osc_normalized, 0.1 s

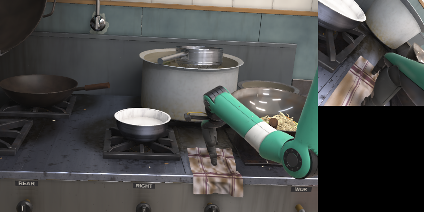R 570 -235 821, -12 -12 -99, 67 -74 1, 59, tips 20 3 155, 21 110 157, 9 54 84. Camera -270 1067 1442, 62 -73 -29, -75 -66 6

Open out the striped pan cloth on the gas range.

[0.037, -0.031, -0.002, -0.006, 0.002, 0.016, -0.06, 0.000, -0.006, -0.004, -0.001, 0.010, -0.003, 0.000, 0.000, 0.000]
